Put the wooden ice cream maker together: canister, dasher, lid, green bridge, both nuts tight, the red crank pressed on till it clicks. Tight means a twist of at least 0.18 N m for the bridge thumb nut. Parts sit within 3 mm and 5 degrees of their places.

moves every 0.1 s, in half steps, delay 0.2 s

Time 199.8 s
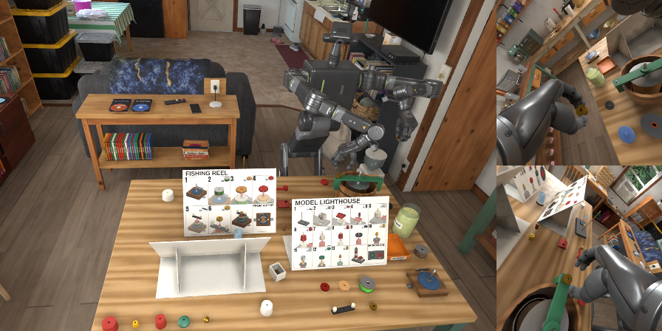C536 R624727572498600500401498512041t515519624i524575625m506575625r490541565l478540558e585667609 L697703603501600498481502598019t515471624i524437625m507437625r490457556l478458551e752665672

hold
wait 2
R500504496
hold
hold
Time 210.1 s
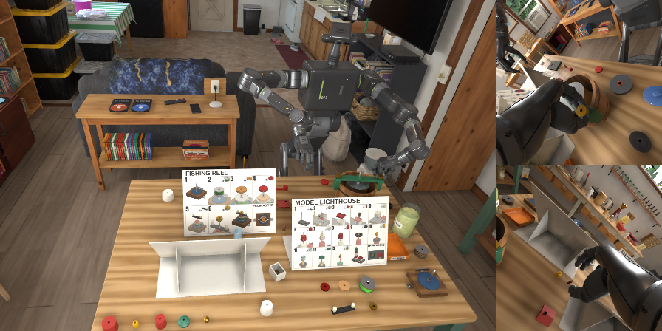C536 R577721561503599486524486404041t515519624i524575625m506575625r490540566l479540559e507656635 L674739572497600500589503454019t516472624i523437625m506438625r490457556l478458551e707685629

Lt499491498m500502499
Lt499493498i500505498
hold
hold
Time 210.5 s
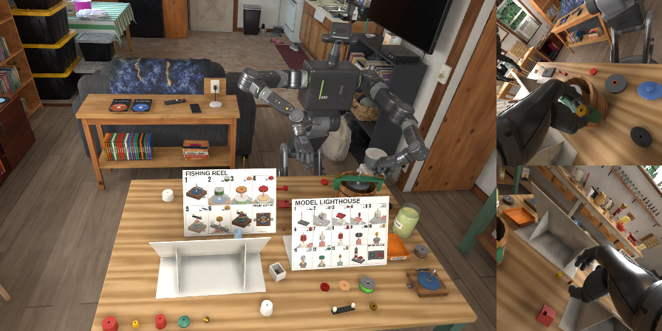C536 R577720561503599486524486404041t515519624i524575625m506575625r490540566l479540559e507656635 L674739572498600500585502447019t516472624i523437625m506438625r490457556l478458551e701684627

L500502488501500498500t500495499i499504499m500502499
L500504488501496498500t500498500i500502500m500501500
L501504491500480500500t500501500i500499500m500499500e571500526
L501504494500460500500t500501500i500499500m500499500
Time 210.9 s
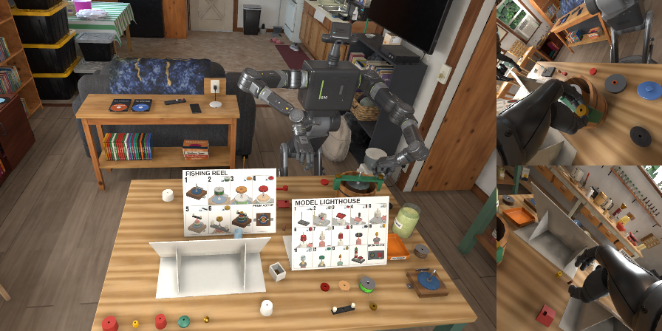C536 R577721561503599486524486404041t515519624i524575625m506575625r490540566l479540559e507656635 L674739572498600500585502447020t515472624i524436625m506437625r490457556l478458551e701684627

L502504497500432500500t500502500i500498500m500498500
L499504497500410500500t500503500i500498500m500498500
L499502497500392500500t500504500i500496500m500495500r500500501l500500501e640504589
L497500498499388502500i500496500m500494499r500502504l501502503
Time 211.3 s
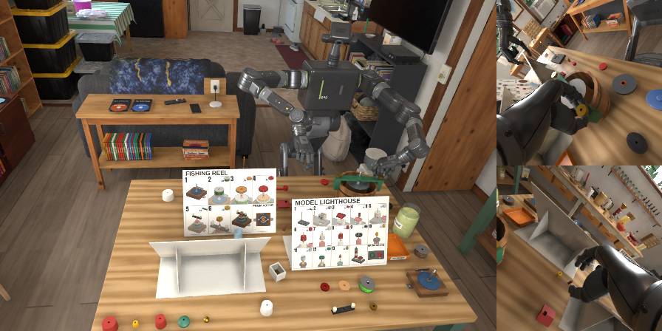C536 R577721561503599486524486404041t515519624i524575625m506575625r490540566l479540559e507656635 L675739572499600500597501476024t515473624i524434625m506435626r490457556l478458551e711685631

L497502498499394502500r500501503l501503504
L495502497498404503500m500498500r500502506l500501504
L495502497498412503500r500500504l500501503e561464553
L495502497499416502500m500501500r500500504e545474541
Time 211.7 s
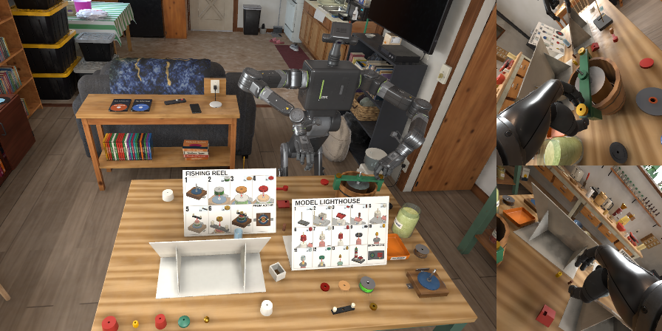C536 R577720561503599486524486404041t515519624i524575625m506575625r490540566l479540559e507656635 L675739572500600499590500544032t515477624i524430625m506429625r490459559l478461554e731685644

L497502498499420502500r500500502l501500502
L498504496502418501500r500500502l501500502
L498504496500414500500r500500502
L497502493500410500500l500500502
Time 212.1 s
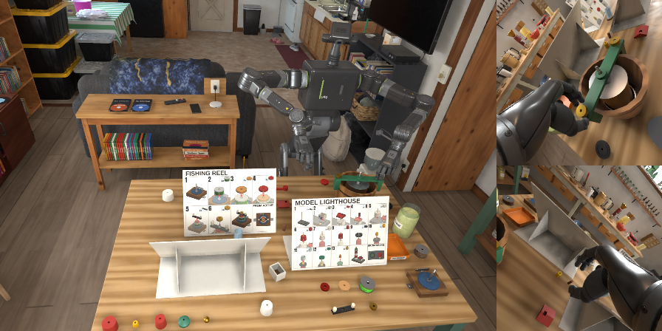C536 R577721561503599486524486404041t515519624i524575625m506575625r490540566l479540559e507656635 L675739573500600498554501584032t515477624i524429625m506429625r490459564l478461557e736681648

L497502493498400499500r500501501
L499502495500390500500e472514476
L497502493500384500500
L499502495500382500500
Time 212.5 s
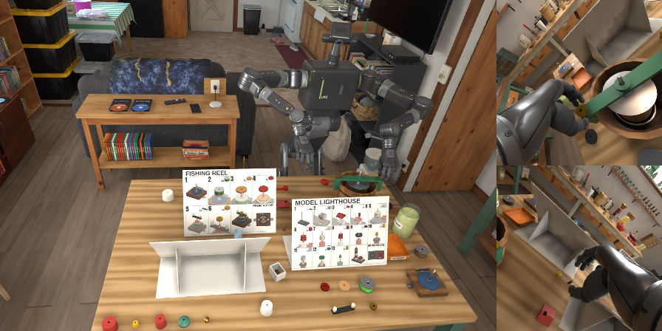C536 R577721561503599486524486404041t515519624i524575625m506575625r490540566l479540559e507656635 L674739573500600499496501600032t515477624i524429625m506429625r490460566l478461560e733682645

L499504495501382498500e433516457
L499504495502382497500
L498504496504380498500e423494458
L497506498503382499500e426468460
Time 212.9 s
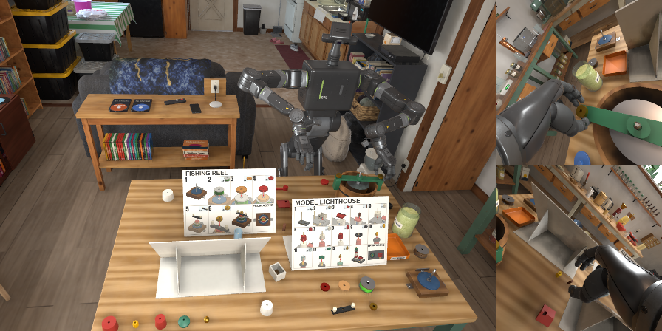C536 R577721561503599486524486404041t515519624i524575625m506575625r490540566l479540559e507656635 L674739572500600498428501569032t515477624i524429625m506429625r490460566l478461560e719686636

L498504496501382498500e428446464
L497502493501384498500e429444471
L498502492503400499500e441456481
L498500492503420499500
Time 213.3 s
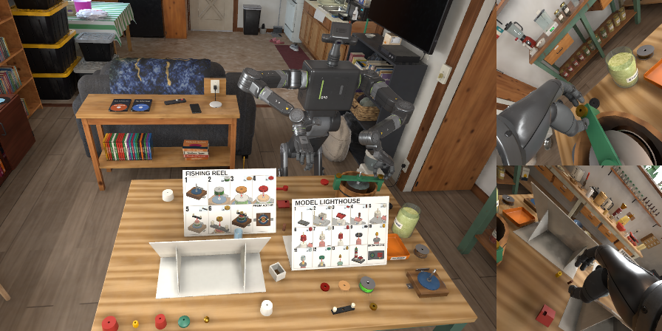C536 R577720561503599486524486404041t515519624i524575625m506575625r490540566l479540559e507656635 L674739572501600500400501498032t515477624i524429625m506429625r490460566l478461560e701682627

L498502492500452500500
L498504492
L498504492500496500500
hold
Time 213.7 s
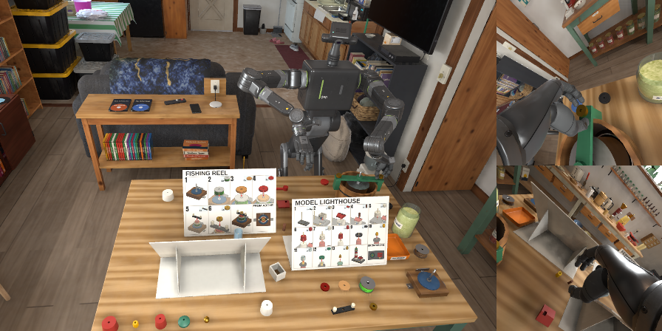C536 R577721561503599486524486404041t515519624i524575625m506575625r490540566l479540559e507656635 L674739572501600501412501453032t515477624i524429625m506429625r490460566l478461560e687678623

hold
Lt500496500i500505500m500505500
L498504492500502500500
L498504492500504500500t500496500i500505500m500505500
L500504493t500497500i500505500m500505500
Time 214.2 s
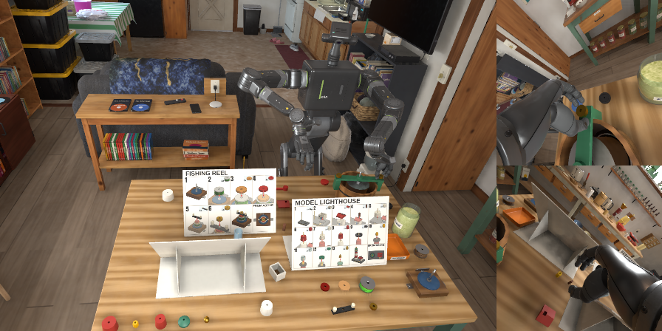C536 R577721561503599486524486404041t515519624i524575625m506575625r490540566l479540559e507656635 L674739572501600501412501453031t515476624i524430625m506430625r490460566l478461560e686678623

Lt500497500i500505500m500505500
L497504493500504500500t500501500i500505500m500499500
L496504495501518498500i499506500m500499500e545486504
L496504495501536498500t500496499i499502499m500503499
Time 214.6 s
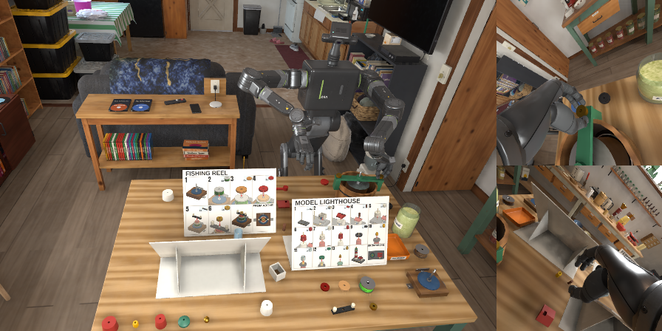C536 R577721561503599486524486404041t515519624i524575625m506575625r490540566l479540559e507656635 L675739572501600500411501455021t515473624i524437626m506436625r490460566l478461560e687678623

L498504496502568501500t500491498i499504498m500506498r500500497l501500497
R498502496 L498504496502598501500t500492499i499503498m500504499e605458524
L498504496500616500500t500492499i499505499r500500497
L498504496500622500500t500491498i499505499m500504499r500500497l501500497
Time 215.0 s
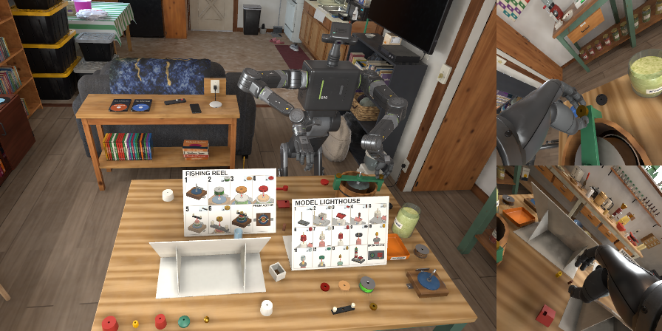C536 R577721561503599486524486404041t515519624i524575625m506575625r490540566l479540559e507656635 L674739573502600500403502476020t516473624i524438626m506437625r490460565l478461559e692676624

L498504499500624500500t500490497i499506498e621464547
L498504499503624499500t500489497m500505498r500500497
L498504499501626498500t499489497r500499497l500500498e618470567
L499504497500624500500l500500498
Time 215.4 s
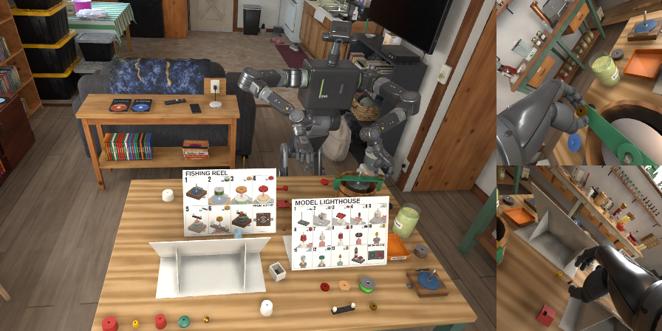C536 R577721561503599486524486404041t515519624i524575625m506575625r490540566l479540559e507655635 L675739572501600499414502551019t516472624i524438626m506437625r490460561l479461555e709669629

L498504499502622501500r500499497l500499498e605480578
L501504498502618501500
L499504497500602500500e562476556
L501504498499582502500t499491498i499507498r500499499l500499499
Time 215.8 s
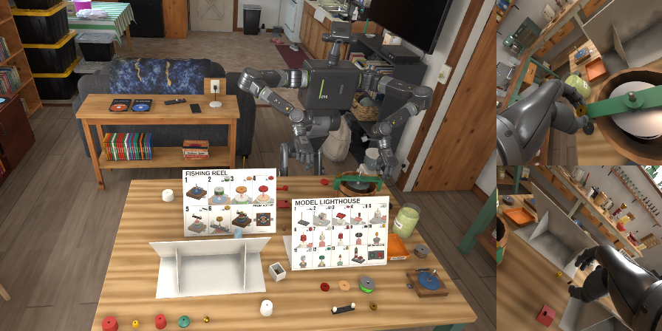C536 R577720561503599486524486404041t515519624i524575625m506575625r490540566l479540559e507655635 L674739573501600499479501598019t516471624i524437625m506437625r490459558l479460553e726665639

L499504497502570501500
L502504497502564501500
L500504496502560501500i499508498m499508497r499499499l500499499
L501504494500558500500e531538526
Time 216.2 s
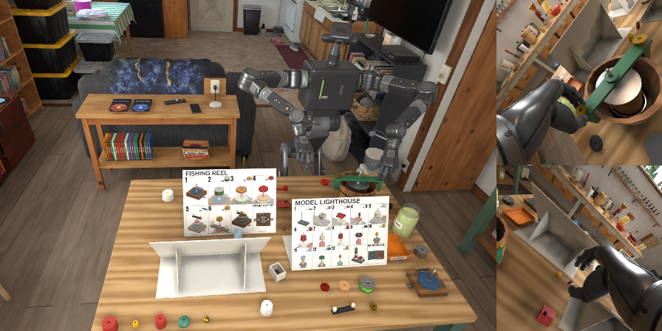C536 R577720561503599486524486404041t515519624i524575625m506575625r490540566l479540559e507656635 L674739573500600498538501593019t515470624i524437626m506436625r490458557l478459551e732661644

L501504494502560501500e531570526
L503504495502570501500e524590522
L503504495502578501500e507596511
L500504496500588500500e485580493
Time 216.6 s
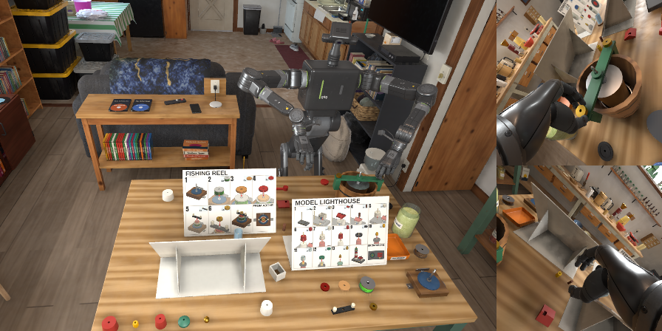C536 R577720561503599486524486404041t515519624i524575625m506575625r490540566l479540559e507656635 L674739573500600498571501571018t515471624i524438625m506437625r490458556l478458551e734668645

L501504494503600499500
L501504494503612499500
L501504494502614501500
L500504493502604501500
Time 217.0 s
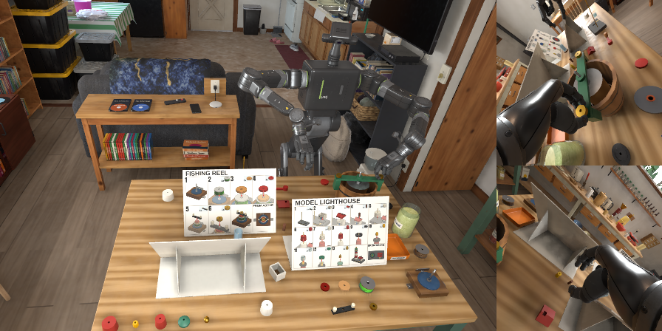C536 R577720561503599486524486404041t515519624i524575625m506575625r490540566l479540559e507656635 L675739573499600499598501522018t515471624i524438626m506437625r490458556l478458551e728683641

L501504491500578500500
L499504490501550498500e459482480
L499504490501526498500
hold
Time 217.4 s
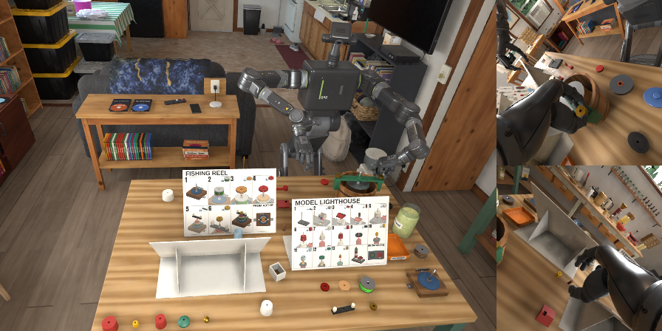C536 R577721561503599486524486404041t515519624i524575625m506575625r490540566l479540559e507656635 L675739573498600500590502457018t515471624i524438625m506437625r490458556l478458551e708684629

hold
Lt501490497i499505498m501505498r500499500
hold
Lt500496499i499502499m500502499
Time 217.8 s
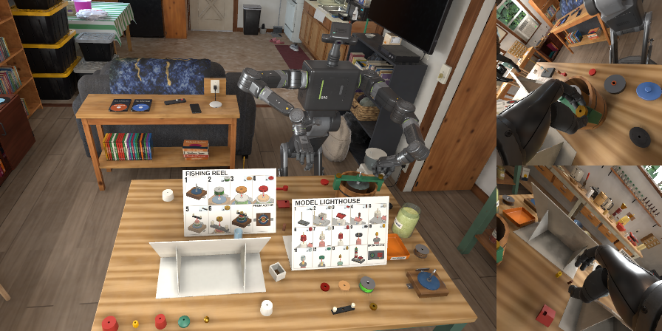C536 R577720561503599486524486404041t515519624i524575625m506575625r490540566l479540559e507656635 L675739573498600501585502447018t515472624i524439625m506437625r490458556l478458551e702682627

L502504489500498500500t500501500i500500501m499500500r500501500
L501504491500484500500i500499500m499499500
L500504493500464500500t500502500i500499500m500499500
L500504496500436500500t500502500i500498499m500498499
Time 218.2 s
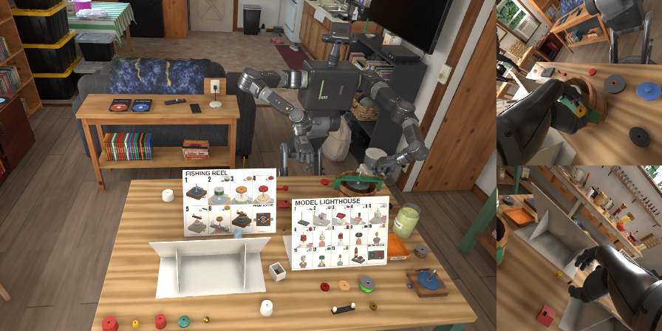C536 R577720561503599486524486404041t515519624i524575625m506575625r490540566l479540559e507656635 L675739573498600501585502447020t515472624i524438626m506436625r490457556l478458551e702682627

L500504496500412500500t500504500i500496500m500497500e639502575
L499502497500394500500t500504500i500491500m500494500r500501504l500502504
L498502496499386502500i499492500m500495500l500501503e627480591
L495500497499392502500i499495500m500497500r500501507l501502505
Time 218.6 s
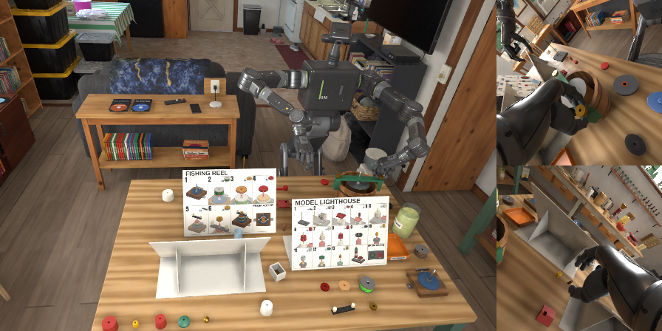C536 R577720561503599486524486404041t515519624i524575625m506575625r490540566l479540559e507656635 L675739573499600500598501481026t514475624i524435625m506433625r490458556l478458551e717683634

L495500497499406502500i499500500l501501503e575454562
L495502497499416502500i500502500m501501500r500500504
L498504496499422502500t501500500r500500502l500500502
L497504498499426502500r500500502
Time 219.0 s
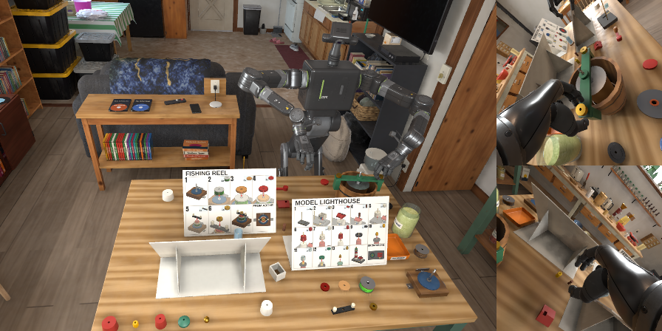C536 R577720561503599486524486404041t515519624i524575625m506575625r490540566l479540559e507656635 L675739573500600500588500548034t514478624i523427625m506428625r490460563l478461556e733678644

L497502498499428502500r500500502l500500502e527484528
L497502498500424500500
L499502495500420500500l501500501
L497500493500414500500l501500501
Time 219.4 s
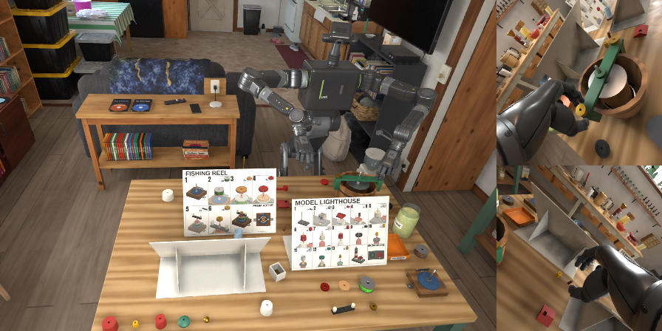C536 R577721561503599486524486404041t515519624i524575625m506575625r490540566l479540559e507656635 L675739573500600499554501584033t515478624i524429625m507429625r490460565l478461558e736671647

L498502492500402500500
L495502492500390500500e466512470
L497502493498382499500e451512461
L497502493499380497500
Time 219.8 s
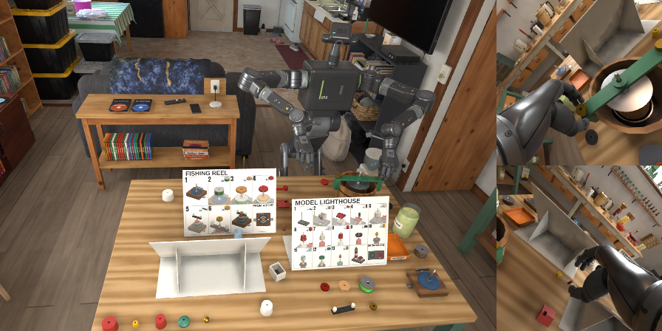C536 R577720561503599486524486404041t515519624i524575625m506575625r490540566l479540559e507656635 L675739573500600499502501600033t515478624i524429625m507429625r490460566l479461559e733674644

L499504495501380498500e433516457
L499506495503380499500
L499504495503380499500e427510465
L498504496504380498500e424482468
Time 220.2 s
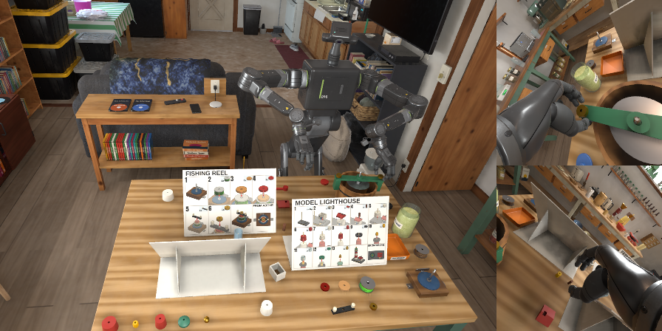C536 R577720561503599486524486404041t515519624i524575625m506575625r490540566l479540559e507655635 L674739573500600498432501573033t515478624i524429625m507429625r490460566l479461559e718677634

L497502493502380497500e423472472
L497504493501386498500e432480477
L495504492500404500500
L498502492500428500500e474500493
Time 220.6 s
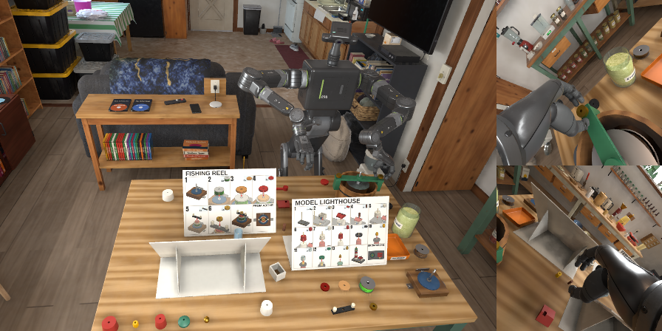C536 R577720561503599486524486404041t515519624i524575625m506575625r490540566l479540559e507655635 L675739573501600500400501503033t515478624i524429625m507429625r490460566l479461559e699677626

L497504493503460499500
hold
hold
L498504492
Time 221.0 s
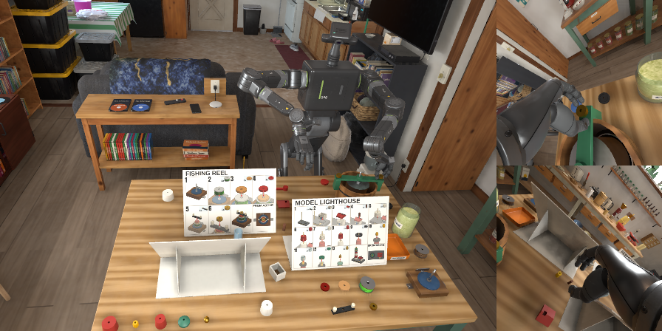C536 R577721561503599486524486404041t515519624i524575625m506575625r490540566l479540559e507656635 L674739572501600501411501454033t515478624i524429625m507429625r490460566l479461559e687677623

Li500501500m500501500
Lt500496500i500505500m500505500
L498504492500502500500
Lt500496500i500505500m500505500
L498502492500502500500t500497500i500505500m500505500
